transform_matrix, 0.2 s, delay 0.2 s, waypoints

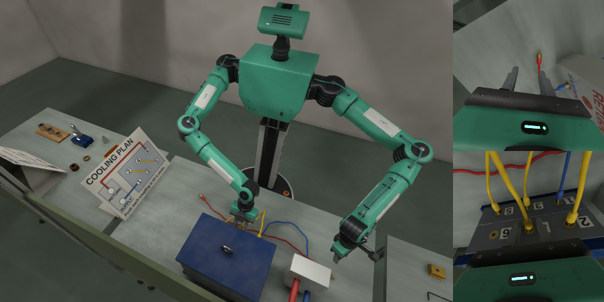R 658 78 148, 37 0 -93, 0 100 0, 34. L 589 501 127, 11 13 -99, 82 -58 1, 45. Base. Camera 1063 225 1138, -60 -30 -74, -43 90 -2
right matrix: -0.930 -0.002 0.367 0.658 -0.002 1.000 0.000 0.078 -0.367 -0.001 -0.930 0.148; gripper: 0.034
left matrix: 0.567 0.817 0.107 0.589 0.806 -0.577 0.131 0.501 0.168 0.012 -0.986 0.127; gripper: 0.045
base: 0.000 0.000 0.000

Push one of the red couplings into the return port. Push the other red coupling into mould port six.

right matrix: -0.926 -0.003 0.377 0.646 0.000 1.000 0.006 0.074 -0.377 0.006 -0.926 0.163
left matrix: 0.569 0.816 0.101 0.589 0.805 -0.578 0.133 0.501 0.166 0.006 -0.986 0.126
